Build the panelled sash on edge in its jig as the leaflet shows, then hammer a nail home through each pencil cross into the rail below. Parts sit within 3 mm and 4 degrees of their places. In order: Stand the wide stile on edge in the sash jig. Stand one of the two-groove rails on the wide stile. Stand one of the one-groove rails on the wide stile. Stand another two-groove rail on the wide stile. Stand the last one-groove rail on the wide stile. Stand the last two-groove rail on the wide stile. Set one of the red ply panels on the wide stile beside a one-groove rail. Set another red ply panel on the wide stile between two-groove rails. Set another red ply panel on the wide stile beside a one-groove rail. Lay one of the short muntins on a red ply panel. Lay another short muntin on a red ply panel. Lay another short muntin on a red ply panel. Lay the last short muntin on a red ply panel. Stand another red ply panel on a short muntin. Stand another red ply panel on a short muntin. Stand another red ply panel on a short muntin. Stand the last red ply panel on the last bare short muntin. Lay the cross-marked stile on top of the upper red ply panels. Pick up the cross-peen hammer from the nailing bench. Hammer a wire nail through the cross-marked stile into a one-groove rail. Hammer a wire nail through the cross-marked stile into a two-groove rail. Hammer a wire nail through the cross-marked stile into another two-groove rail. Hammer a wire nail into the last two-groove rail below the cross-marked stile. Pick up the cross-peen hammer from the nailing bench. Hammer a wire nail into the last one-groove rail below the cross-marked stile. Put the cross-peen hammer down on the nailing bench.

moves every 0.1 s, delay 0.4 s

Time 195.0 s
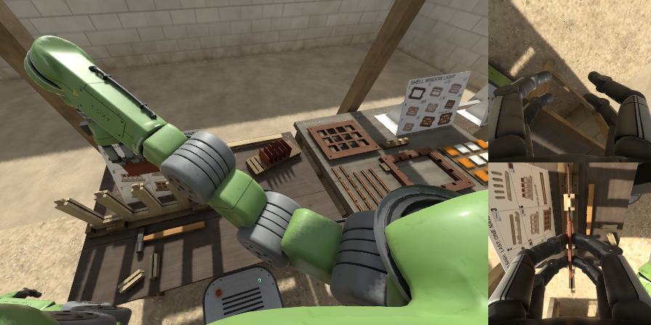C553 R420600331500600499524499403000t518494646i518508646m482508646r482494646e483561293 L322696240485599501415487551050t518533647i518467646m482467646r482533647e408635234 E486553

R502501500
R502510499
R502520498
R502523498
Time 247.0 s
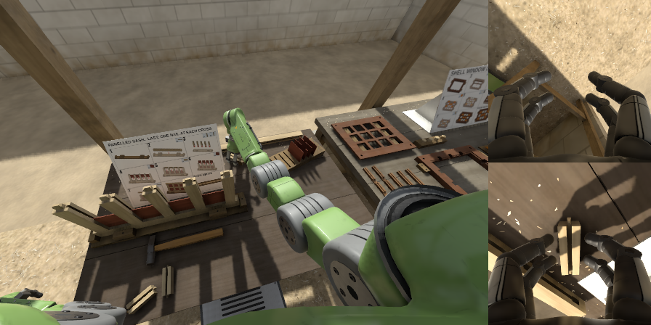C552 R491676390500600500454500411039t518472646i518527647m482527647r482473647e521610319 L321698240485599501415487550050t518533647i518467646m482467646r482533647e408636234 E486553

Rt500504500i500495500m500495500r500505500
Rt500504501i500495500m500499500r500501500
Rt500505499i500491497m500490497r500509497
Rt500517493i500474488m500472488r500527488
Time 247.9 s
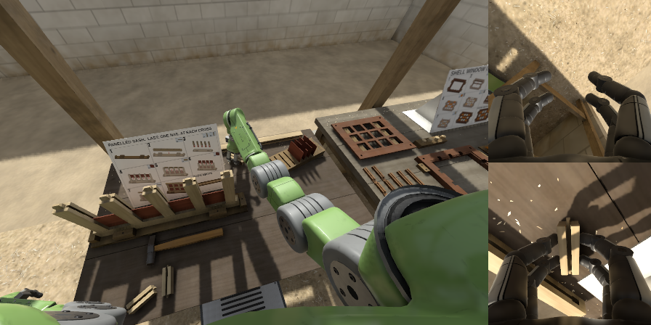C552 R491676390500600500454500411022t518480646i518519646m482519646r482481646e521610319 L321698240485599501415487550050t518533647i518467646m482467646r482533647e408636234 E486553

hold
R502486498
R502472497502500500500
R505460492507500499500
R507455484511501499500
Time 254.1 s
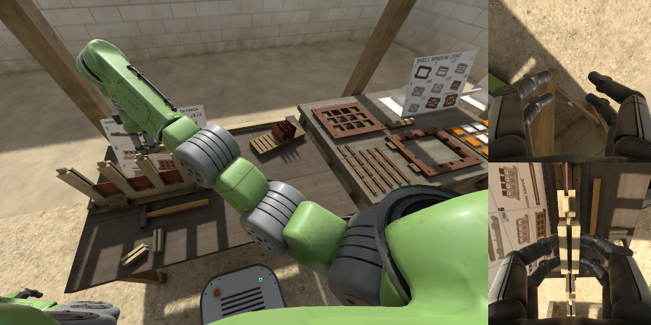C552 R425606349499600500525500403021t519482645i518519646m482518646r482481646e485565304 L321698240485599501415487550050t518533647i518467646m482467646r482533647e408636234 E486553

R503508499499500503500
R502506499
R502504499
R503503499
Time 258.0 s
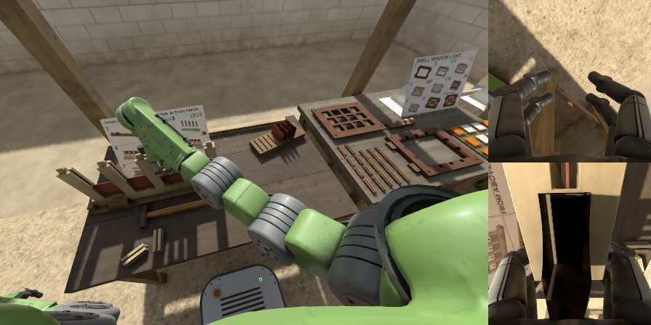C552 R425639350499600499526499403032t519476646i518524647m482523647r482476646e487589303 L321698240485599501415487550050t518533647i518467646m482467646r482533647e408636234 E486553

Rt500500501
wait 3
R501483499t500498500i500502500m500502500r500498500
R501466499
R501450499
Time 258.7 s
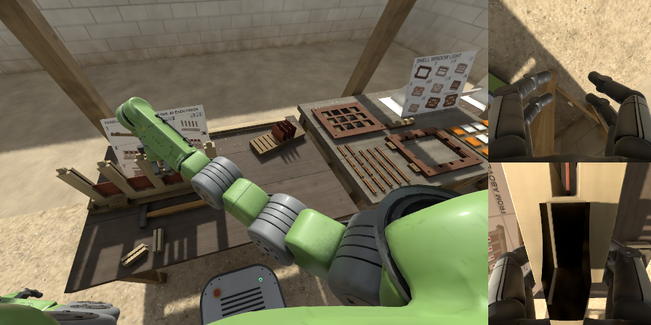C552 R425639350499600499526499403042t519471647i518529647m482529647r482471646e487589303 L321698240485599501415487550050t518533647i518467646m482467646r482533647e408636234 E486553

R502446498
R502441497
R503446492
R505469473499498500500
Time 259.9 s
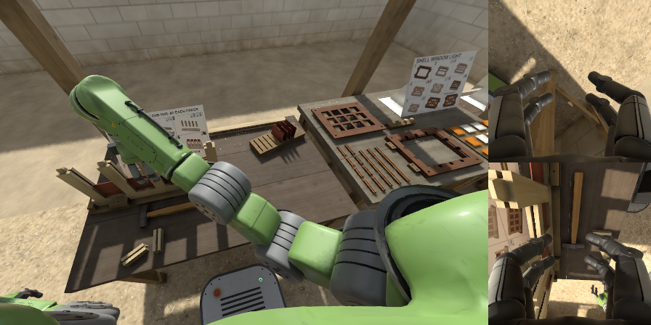C552 R426618324498600500536501407046t519469647i518531647m482531647r482469646e491582288 L321698241485599501415487550050t518533647i518467646m482467646r482533647e408637235 E486553

R505551462500487500500
R504548481500488500500
R500542504500489500500
R497529522500492500500
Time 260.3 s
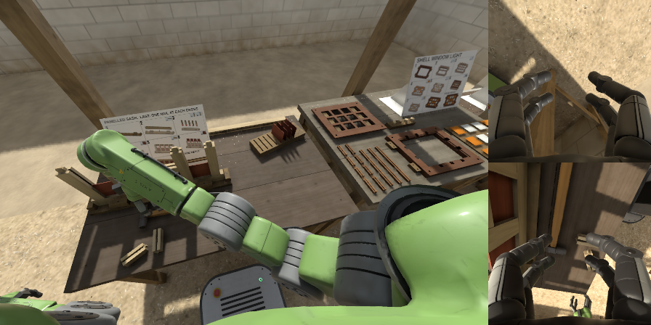C552 R425640308500600500553500415046t519469647i518531647m482531647r482469646e495597279 L322697241485599501415487551050t518533647i518467646m482467646r482533647e408636235 E486553

R496517526500495501500
R498506519501497501500
R500501507
hold
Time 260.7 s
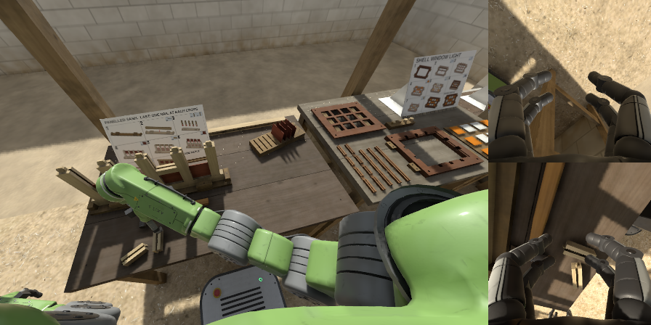C552 R425658307501600500565499424046t519469647i518531647m482531647r482469646e496606278 L321697241485599501415487550050t518533647i518467646m482467646r482533647e408636235 E486553

hold
hold
hold
hold
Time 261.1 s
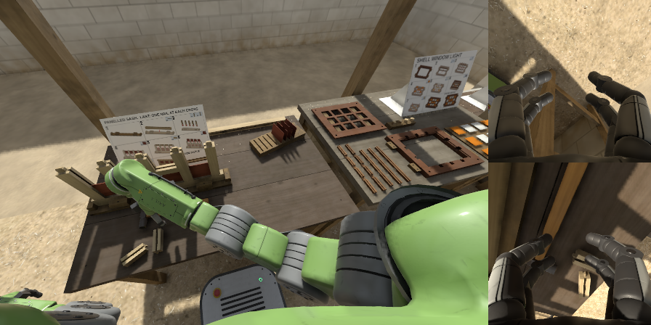C552 R424660312500600500567500426046t519469647i518531647m482531647r482469646e495606280 L321697241485599501415487550050t518533647i518467646m482467646r482533647e408636235 E486553

R500500501
hold
hold
hold
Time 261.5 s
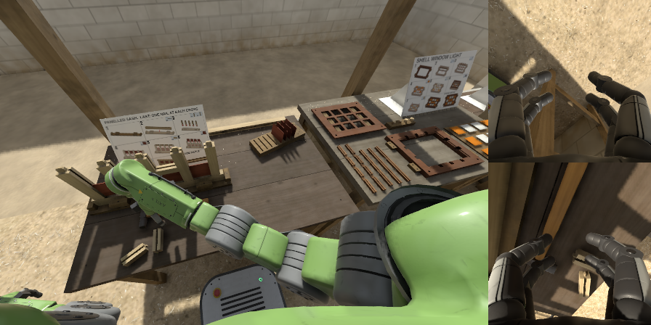C552 R424660312500600500567500426046t519469647i518531647m482531647r482469646e495606280 L321697241485599501415487550050t518533647i518467646m482467646r482533647e408636235 E486553

B498502500
B491510500
B481521500
B471533501
R498498494 B464541501
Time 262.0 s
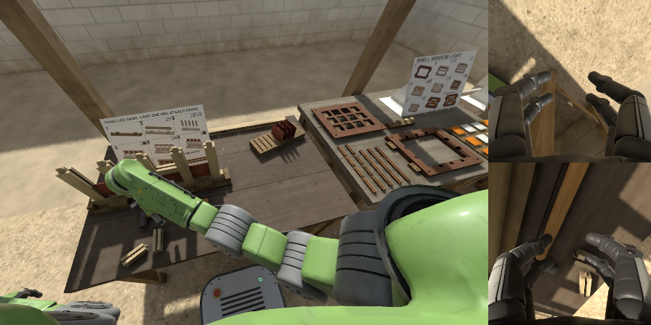C552 R424660312500600500567500426046t519469647i518531647m482531647r482469646e494606280 L321697241485599501415487550050t518533647i518467646m482467646r482533647e408636234 E486553

B461545501
B462544501
B466538501
B473530500
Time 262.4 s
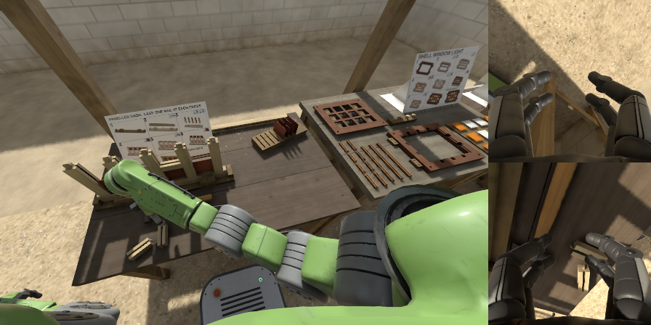C553 R423660311499600500567500426046t519469647i518531647m482531647r482469646e491606276 L320697239485599501415487550050t518533647i518467646m482467646r482533647e405636230 E486553

B483519500
hold
hold
hold
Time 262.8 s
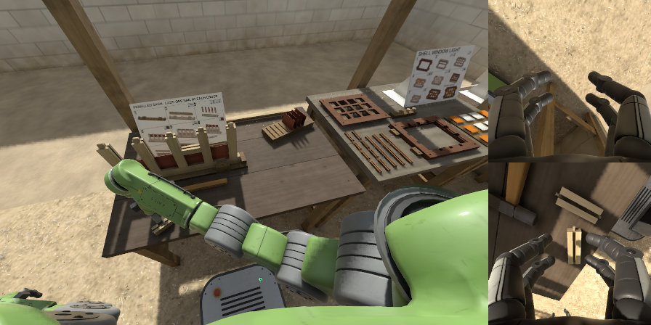C552 R425660313500600501567500426046t519469647i518531647m482531647r482469646e495606280 L322698242486599502415487550050t518533647i518467646m482467646r482533647e409637235 E486553

hold
hold
R499498496500500500500
hold
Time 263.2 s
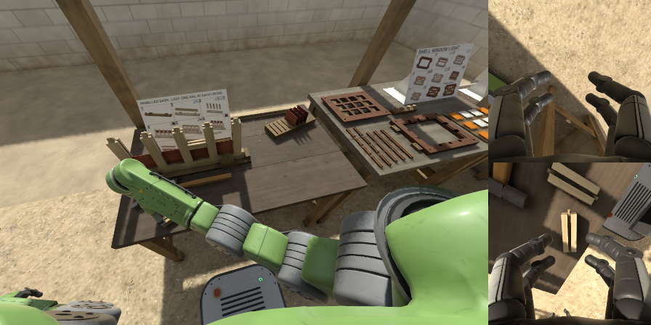C552 R425660313500600500567500426046t519469647i518531647m482531647r482469646e495606281 L322697241485599501415487551050t518533647i518467646m482467646r482533647e409637235 E486553

hold
R502500501
hold
hold
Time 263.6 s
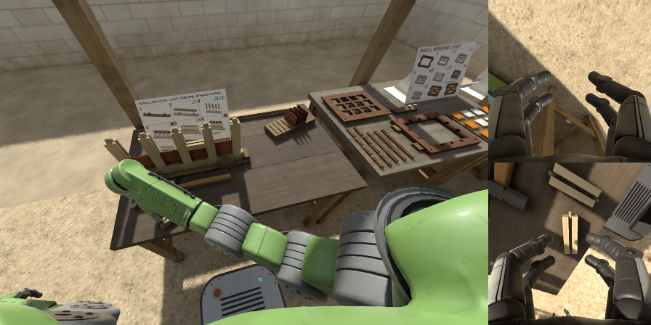C552 R424660312500600500567500426046t519469647i518531647m482531647r482469646e495606281 L321698241485599501415487550050t518533647i518467646m482467646r482533647e408636235 E486553

R502507499
R503518499
R503525500
R502524500
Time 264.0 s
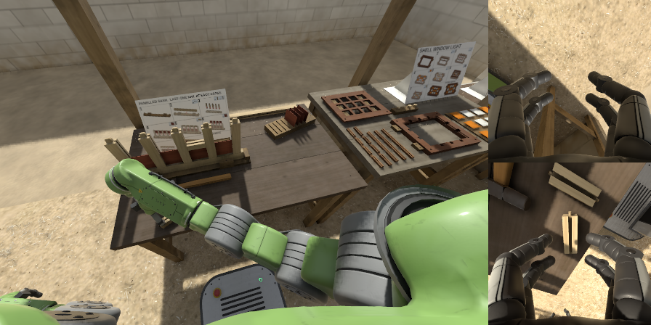C552 R424660312500600500567500426046t519469647i518531647m482531647r482469646e494606280 L321697241485599501415487551050t518533647i518467646m482467646r482533647e408636235 E486553

R501522500
R501521499
R501514499
hold
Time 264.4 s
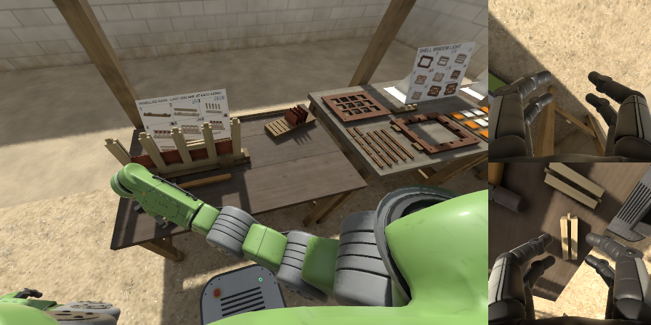C552 R425668312500600500567500426046t519469647i518531647m482531647r482469646e495610280 L321697241485599501415487550050t518533647i518467646m482467646r482533647e408636235 E486553

hold
hold
hold
Rt500502500i500499500m500499500r500501500
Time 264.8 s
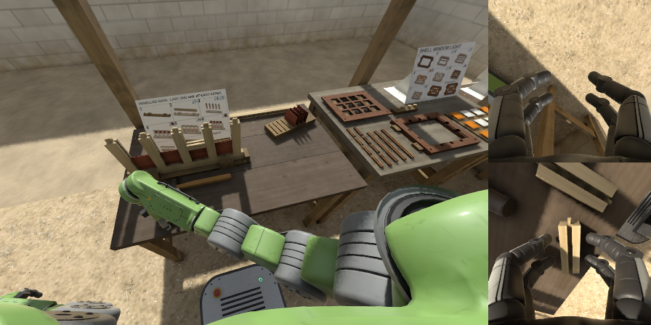C552 R425675312500600500567500426046t519469647i518531647m482531647r482469646e495612280 L321697241485599501415487550050t518533647i518467646m482467646r482533647e408636235 E486553

Rt500506500i500495500m500495500r500505500
hold
Rt500506500i500495500m500495500r500505500
Rt500506500i500495500m500495500r500505500
Rt500506500i500495500m500495500r500504500
Rt500506500i500495500m500495500r500504500
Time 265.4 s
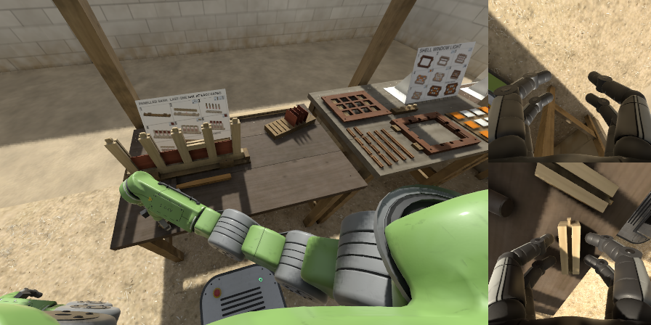C552 R425675312500600500567500426038t519474647i518527647m482527647r482473646e495613280 L321697241485599501415487550050t518533647i518467646m482467646r482533647e408636235 E486553

Rt500506500i500495500m500495500r500504500
Rt500501499i500499500m500495500r500504500
Rt500500499i500500499m500500499r500504500
Rt500506498i500494498m500495498r500503499
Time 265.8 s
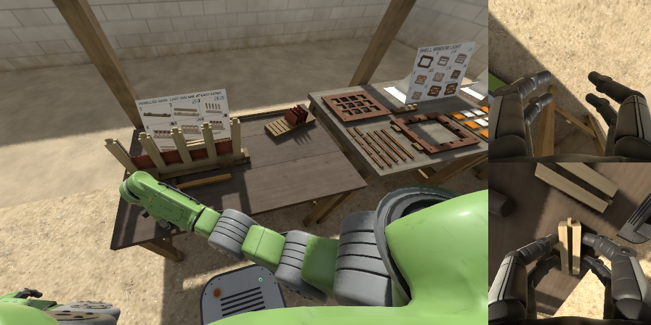C552 R425675312500600500567500426026t519480647i518522647m482522647r482478646e495613280 L321697241485599501415487550050t518533647i518467646m482467646r482533647e408636235 E486553

Rt500519493i500476491m500477490r500521491
Rt500530486i500460480m500461479r500537480
Rt500534481i500454472m500455472r500543473
R502490500
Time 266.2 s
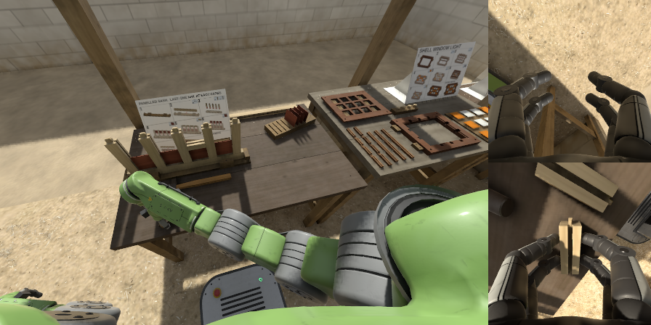C552 R425675312500600500567500426025t519481647i518522647m482521647r482480647e495613280 L321697241485599501415487550050t518533647i518467646m482467646r482533647e408636235 E486553

R502478501
R502466508500501500500
R504461518500502499500
R506456527500504499500
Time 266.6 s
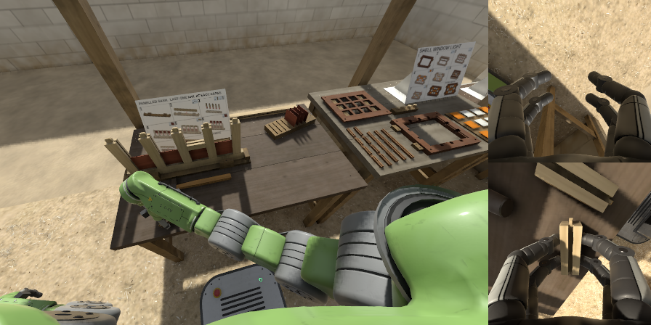C552 R425674312500600500567500426021t519484646i518521646m482519646r482482645e495612280 L321697241485599501415487550050t518533647i518467646m482467646r482533647e408636235 E486553

R509454533500505499500
R510452535500505499500
R512452536500505499500
R514453536501505499500
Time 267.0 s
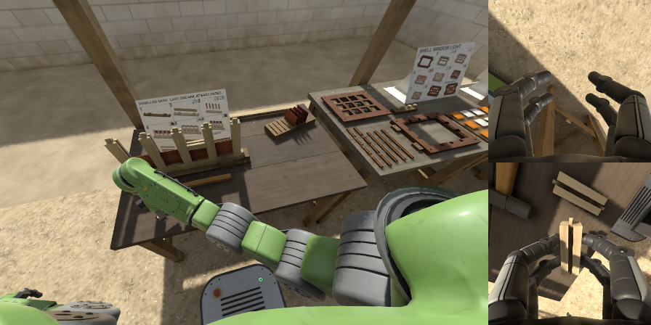C552 R425661317500600500565500424021t519484646i518521646m482519646r482482645e495607282 L321697241485599501415487550050t518533647i518467646m482467646r482533647e408636235 E486553

R515454537501505499500
R517455537500506499500
R520457538500506500500
R522459538500506500500
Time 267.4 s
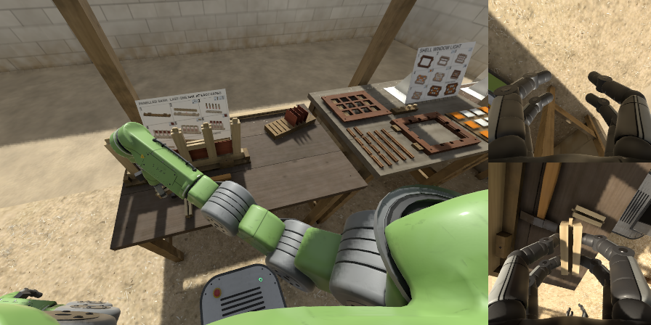C552 R430640334501600500559500419021t519484646i518521646m482519646r482482645e493592292 L321697241485599501415487550050t518533647i518467646m482467646r482533647e408636235 E486553

R525461538500507500500e503472525
R528464539500507500500e505476526
R531467541501507500500
R535471541501508500500
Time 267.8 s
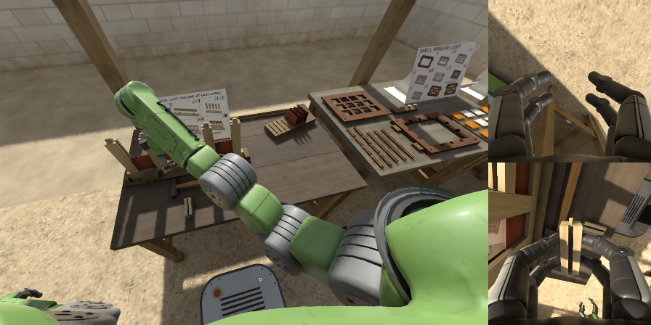C552 R437622350501600500552499415021t519484646i518521646m482519646r482482645e494578301 L321697241485599501415487550050t518533647i518467646m482467646r482533647e408636234 E486553

R538475540500508500500e514483525
R542481538500508501500
R545485538501509501500
R546490535501509501500
